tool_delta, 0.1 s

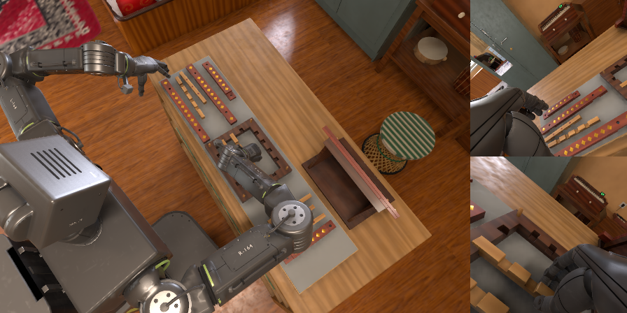R 39 1001 389, -8 99 7, 82 3 57, 11, tips 12 27 105, 19 50 104, 4 50 103, -8 34 56, -18 33 50. L -246 748 524, 0 100 0, -74 0 -68, 81, tips 13 10 103, 18 -89 104, 3 -90 105, -11 -90 102, -24 -88 86. Base. Camera 1041, -1 93 36, 100 1 0

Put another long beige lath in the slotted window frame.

R500499506498502500489t501503500i500498499m500497499r500500500l500500501 L500500500
